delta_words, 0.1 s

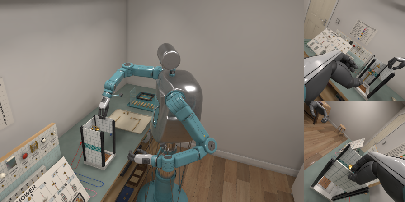R -280 808 1295, -2 100 -8, -38 -9 -92, 0, tips 15 40 124, 22 53 125, 5 55 125. L -50 844 999, -44 26 86, 89 0 46, 31, tips 15 -23 125, 21 -70 125, 4 -70 125. Base. Camera 1125, 3 46 89, 100 -6 0

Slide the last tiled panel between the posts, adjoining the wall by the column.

R down 22 tipaway 0t501510496i499493497m499497498 L close 1t500500500m500500500 B500500500
